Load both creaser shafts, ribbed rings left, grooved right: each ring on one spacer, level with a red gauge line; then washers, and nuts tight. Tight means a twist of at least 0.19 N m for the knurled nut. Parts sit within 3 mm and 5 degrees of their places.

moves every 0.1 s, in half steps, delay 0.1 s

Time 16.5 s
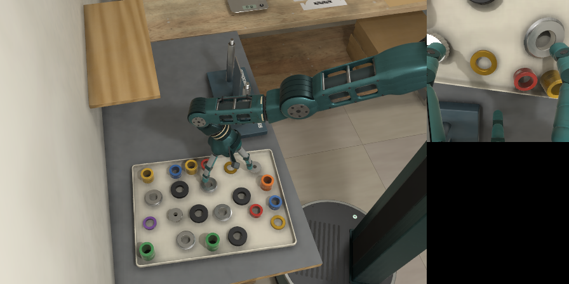C556 R515771415500600500402500521148t500416653i573542653m427542653e558688411

hold
R493498499498496503500t500506500i495497500m505497500
R483494499494488508500t500512500i490494500m510494500
R473492499492478514500t500511500i490494500m510494500
R466490499489472517500t500509500i491495500m509495500
R464488495488468519500t500506500i491495500m509495500
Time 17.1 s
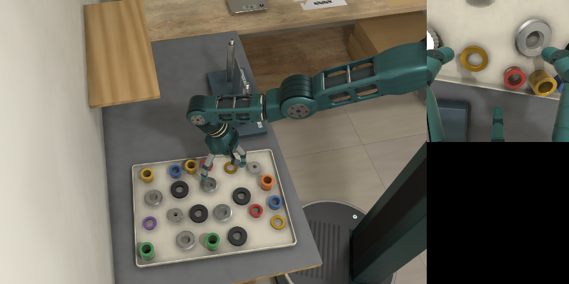C556 R510770414493600495401494509128t500428653i562536653m438536653e558689411

R462484496490466520500t500505500i491495500m509495500
R468486496491466518500t500505500i491495500m509495500
R470486497492466517500t500507500i491495500m509495500
R470486497492466517500t500508500i491495500m509495500
R472484496492466517500t500508500i490494500m510494500
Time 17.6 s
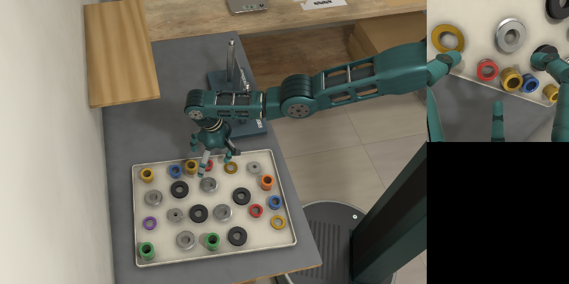C556 R500766413480596480406475477098t500439653i548528653m452528653e558688412

R475484496493464515500t500508500i490494500m510494500
R480486497495464516500t500508500i490494500m510494500
R482484497495464516500t500508500i489494500m511494500
R485486496496464515500t500509500i489494500m511494500
R486486499499464514500t500512500i495497500m505497500
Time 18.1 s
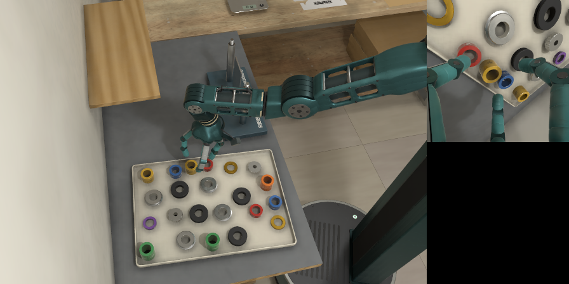C556 R494761412475591467423461449066t500452653i532519653m468519653e559690412

R490488500500464513500t500512500i496498500m504498500
R492488501500462513500i498499499m502499499
R492486501500462513500t500508497i487492495m513492495
R495486504501462511500t500503500i499499500m501499500
R498488506503462510500t500506499i495497499m505497499
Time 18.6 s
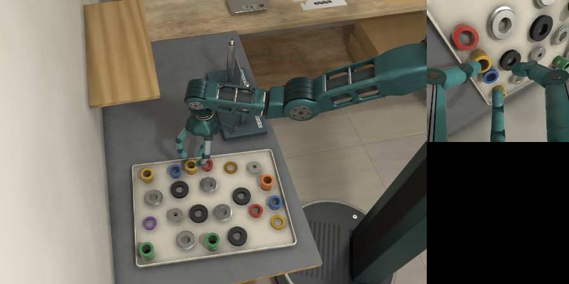C556 R492758412478589459451454426041t500466651i523513650m477513650e561692412

R499490507504462511500t500501501i506503502m494503502
R502492507504462511500
R503492510505464509500
R503492510508464509500
R504492511508462509500
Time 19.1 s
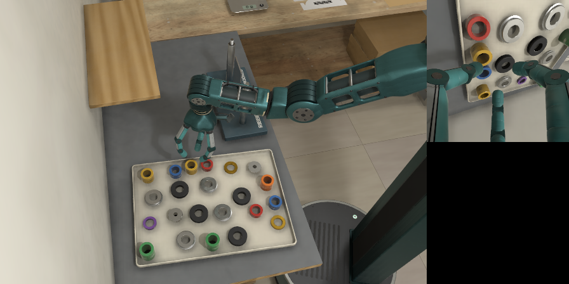C556 R493755414485589457484455412048t500467652i528516652m472516652e563695413

R507494513508462509500
R508494516511464509500
R509494517512464507500
R509494517512464507500
R510496520514464505500
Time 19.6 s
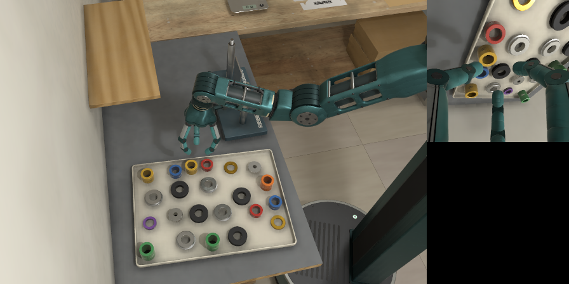C556 R495754418493592461515463408049t500467652i528516652m472516652e566698413

R511496521515464507500
R512494524515464507500
R514494524516464505500
R512494524519466505500
R510494526519466505500
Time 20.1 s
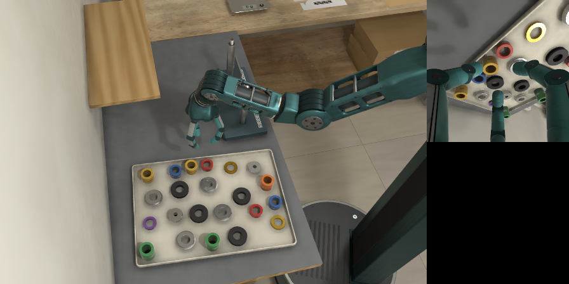C556 R499753425499597476550479416049t500467652i528516652m472516652e572704412

R511492529519466505500
R512492530522468504500
R512490530523470503500
R511490529520472503500
R507490523516478502500
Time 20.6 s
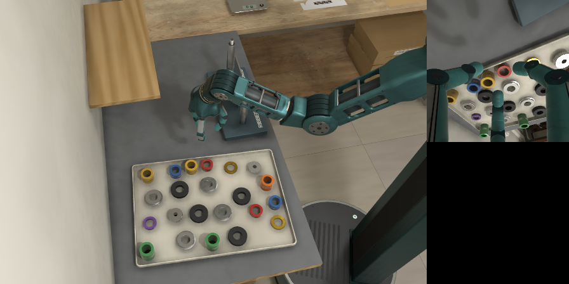C556 R502750434500600495573496432049t500467652i528516652m472516652e577708412

R505494514512488501500
hold
hold
hold
B501500505
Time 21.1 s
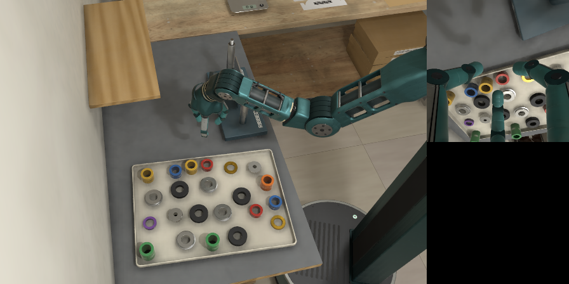C556 R502749436500600500577500436049t500467652i528516652m472516652e578709412

B503500517
B506500535
B509500550
R496502495500498500500 B511501562
B512501568
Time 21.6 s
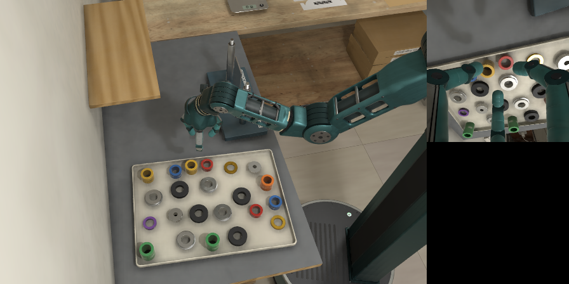C556 R495749416500600500585500447049t500467652i528516652m472516652e573709402

B513501569
B512501564
B510501557
B508500545
B505500529
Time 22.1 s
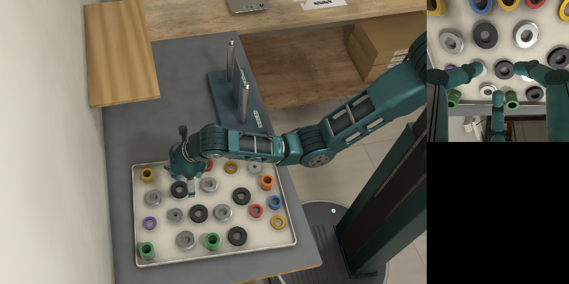C556 R489749381500600500595500468049t500467652i528516652m472516652e568709386

R500500503 B502500513
R501498506
hold
hold
hold
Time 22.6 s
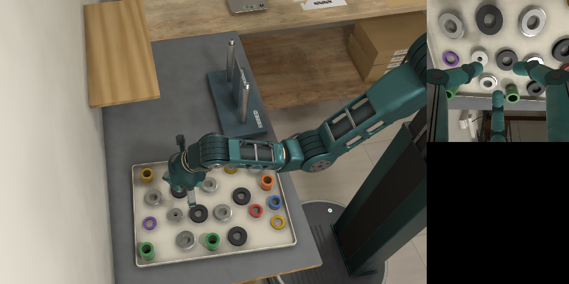C556 R489749378500600500595500470049t500467652i528516652m472516652e568709385

hold
R496512525
R494524554500502500500
R496536580501504498500
R497540599501504498500
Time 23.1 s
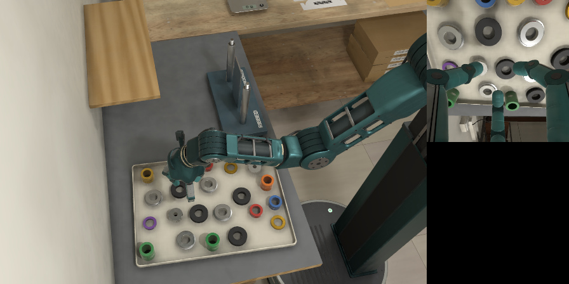C556 R488754388500600500595500469049t500467652i528516652m472516652e569710389

R502544605500504500500
R506542600499506502500
R508534582
R508524559502504501500
R504512531
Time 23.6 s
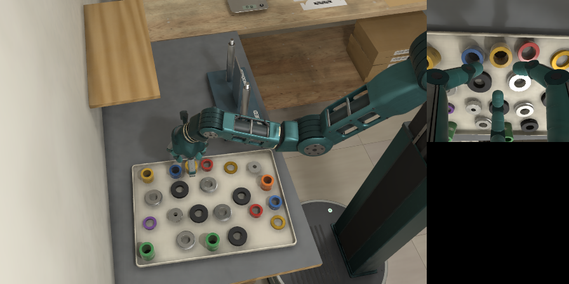C556 R489764412500600500594500465049t500467652i528516652m472516652e571712399

R503506510
R500500500
hold
hold
hold
R500520500
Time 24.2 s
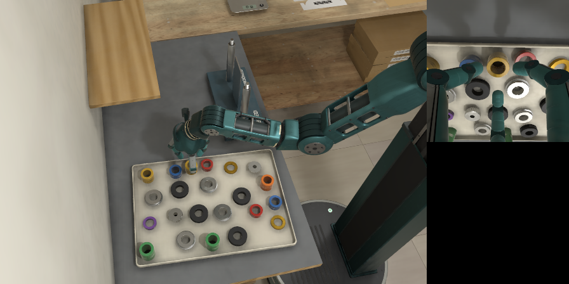C556 R489764413500600500593500464049t500467652i528516652m472516652e571712399

R501538498
R503544500
R503538500
R502524501
hold
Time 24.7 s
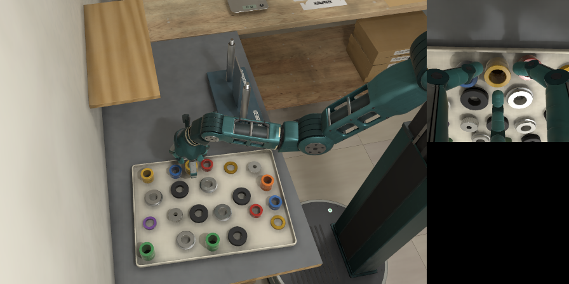C556 R490773413500600500593500464049t500467652i528516652m472516652e572712399

hold
R500500500
Rt500503500i498499500m502499500
Rt500508500i493496500m507496500
Rt500512500i490494500m510494500
Rt500501499i498499499m502499499
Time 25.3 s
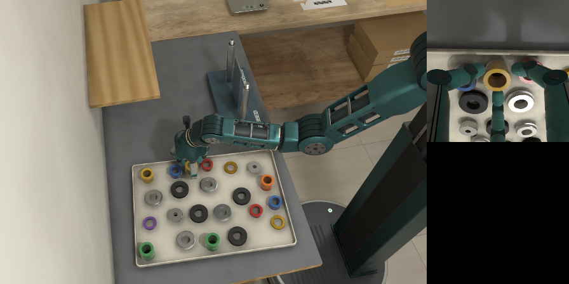C556 R490774413500600500593500464037t500474653i524514653m476514653e572712399

Rt500504498i494497497m506497497
Rt500507496i490494495m510494495
R500498500t500508497
R500488500
R500476500
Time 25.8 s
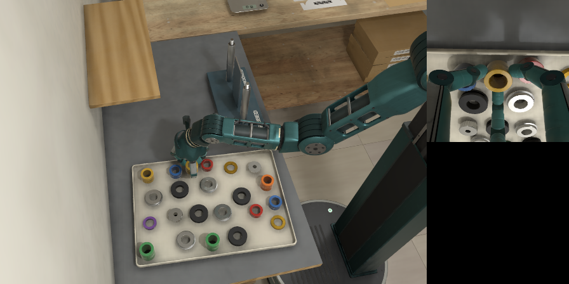C556 R490773413500600500593500464035t500475652i522513652m477513652e572712399

R500460500
R500446500
R500448500
R501462498
R500480497
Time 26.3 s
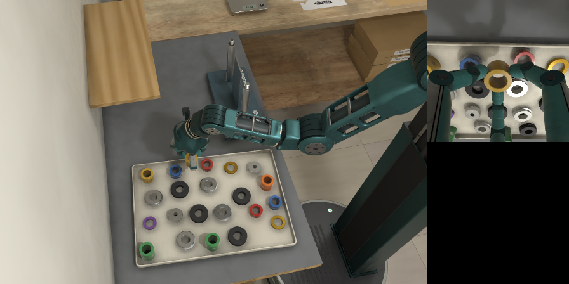C556 R490761413500600501593501464035t500475652i522513652m477513652e571712399

R498492499
hold
hold
R510484520500508500500
R521464542500516500500
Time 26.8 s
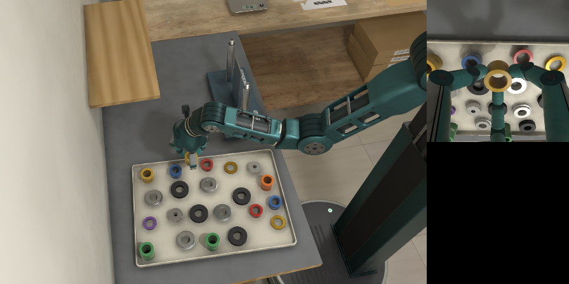C556 R490759414500600501593500462035t500475652i522513652m477513652e571712400

R532448560501524498500
R541438572503528500500
R547434577503532500500
R553434572502534497500
R557432567502534497500
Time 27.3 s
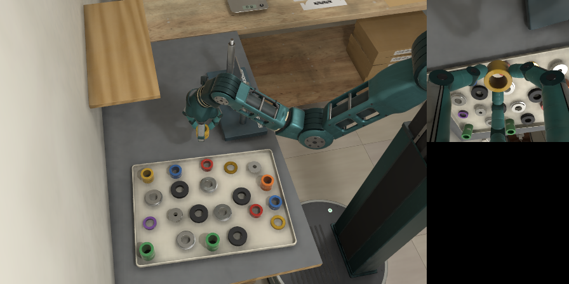C556 R501743432500600502580501440035t500475652i522513652m477513652e574713406

R559430564501534498500
R563430559501534498500
R568430555500536500500
R572434551498538499500
R573440544498536499500
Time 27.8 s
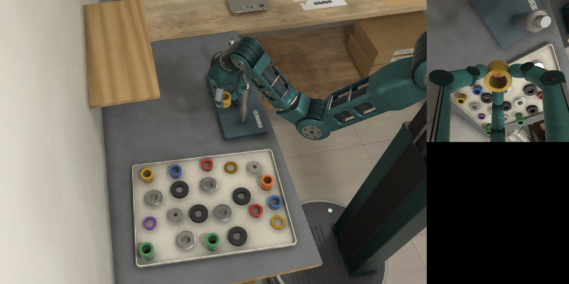C556 R517726446500600502559502419035t500475652i522513652m477513652e574712411

R560452531497530500500
R545466520497522500500
R524480511498512499500
hold
hold
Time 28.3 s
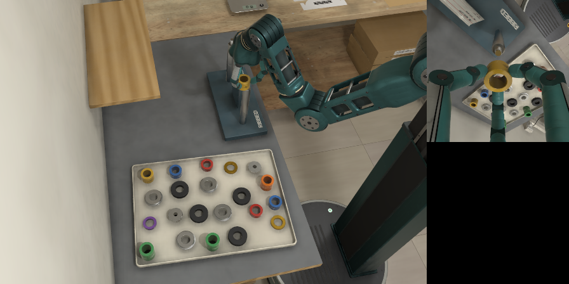C556 R529717453499600500541500409035t500475652i522513652m477513652e574710417

hold
R510502513
R520504526
R522514527
R517524521
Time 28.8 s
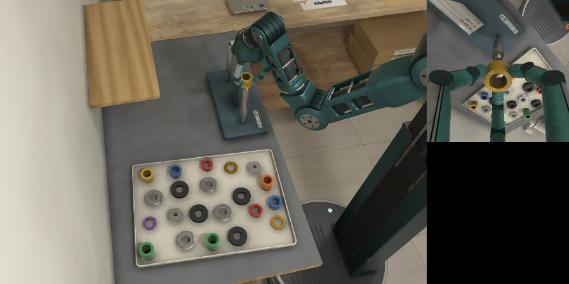C556 R532718457500600500541500409035t500475652i522513652m477513652e576711419

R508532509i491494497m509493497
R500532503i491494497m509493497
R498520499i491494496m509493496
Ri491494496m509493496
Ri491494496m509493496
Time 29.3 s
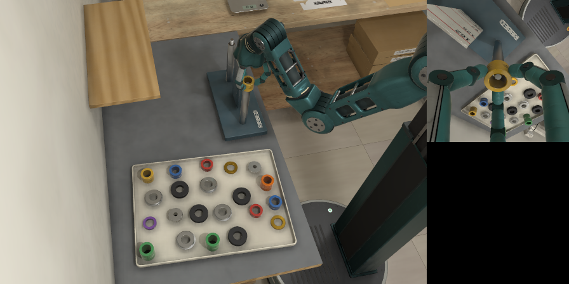C556 R533725458500600500541500409035t500475652i522513652m478513652e580713418

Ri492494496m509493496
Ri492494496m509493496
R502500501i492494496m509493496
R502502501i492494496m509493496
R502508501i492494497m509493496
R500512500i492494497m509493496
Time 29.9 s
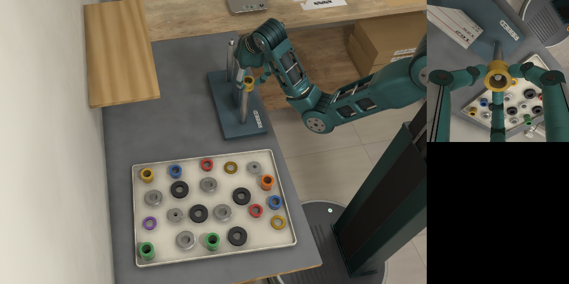C556 R533725458500600500541500409034t500475651i522513651m478513652e580714418

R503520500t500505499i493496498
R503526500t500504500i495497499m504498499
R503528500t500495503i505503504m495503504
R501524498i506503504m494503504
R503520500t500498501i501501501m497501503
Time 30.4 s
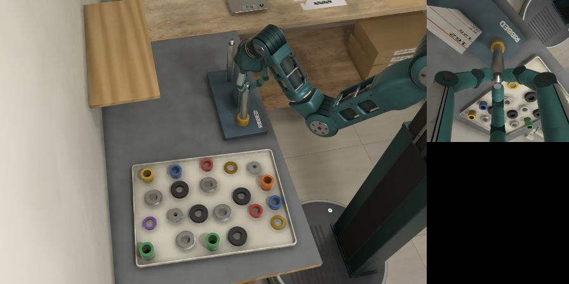C556 R533730458499600500541501409018t500480651i515509651m487507648e583715416

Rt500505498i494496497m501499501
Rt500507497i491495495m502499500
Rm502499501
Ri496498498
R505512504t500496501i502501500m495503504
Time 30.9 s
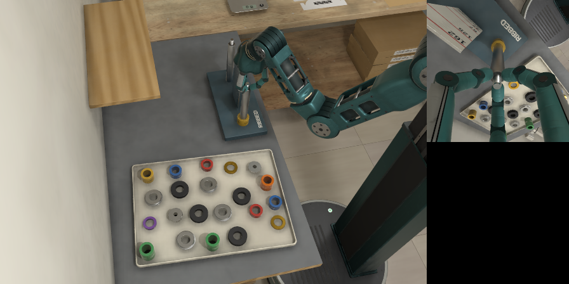C556 R533730458499600500541501409012t500483649i513507649m490506646e583716416

R505506504t500485503i513508503m484509507
R503484502t500478503i521512503m477513507
R500462500t500482502i519511503m476514507
R489458491501496498500
R476472479501490498500m494503500
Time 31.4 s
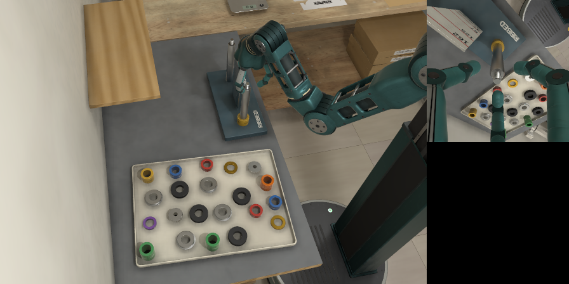C556 R532724458500600500542500409060t500461653i533519653m466519653e580713417

R457506461503478500500
R438534447501470498500
R427548438501466498500m501500500
R422548434500466500500
R420546433502468501500
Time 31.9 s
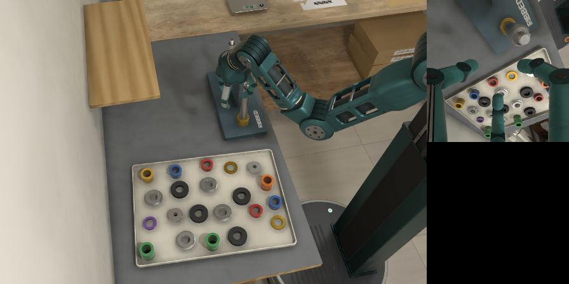C556 R516732444502600502564500423063t500460653i534520653m465520653e576713410

R417542431502468501500
R417536431499468502500
R417532431499470502500
R417528428499472502500
R416522425499474502500
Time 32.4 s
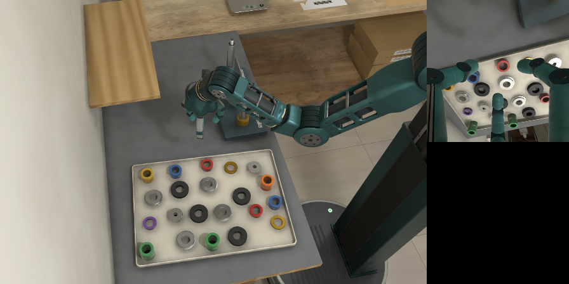C556 R494742425502600502583500444062t500460653i534520653m466520653e568709403

R418514424498474503500
R417508421498474503500
R420500418498474503500
R424492416498476503500
R428484414499476502500
